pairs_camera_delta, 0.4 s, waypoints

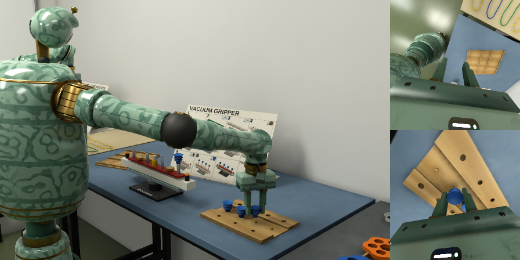R 184 244 1316, 1 97 23, -97 7 -24, 34. L -529 -114 1805, 1 98 22, 64 -17 75, 37. Base. Camera 586, -1 -97 -23

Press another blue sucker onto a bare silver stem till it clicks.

R: position x=-48 y=-75 z=+18 rotation rx=+0.0 ry=+0.0 rz=+0.1 grip=-34 | L: position x=-1 y=+0 z=+0 | base forward=+0 left=+0 turn_left=+0.0
